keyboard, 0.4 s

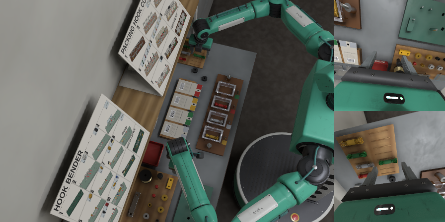R 97 1710 1099, 0 100 0, 95 0 -31, 70. L -20 1636 493, 0 100 0, -30 0 -95, 74. Base. Camera 1755, -4 91 41, 100 4 0

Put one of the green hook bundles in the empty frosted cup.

R> a2 f6 w4
